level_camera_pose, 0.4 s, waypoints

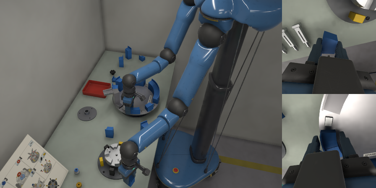R -52 1064 1015, 0 100 0, 28 0 96, 51. L -37 1065 570, -1 100 0, 66 1 75, 35. Base. Camera 1159, 1 68 73, 100 -2 0
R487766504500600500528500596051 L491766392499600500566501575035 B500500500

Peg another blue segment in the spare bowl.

R487760505500600500528500596056 L498749407500600500554500584026
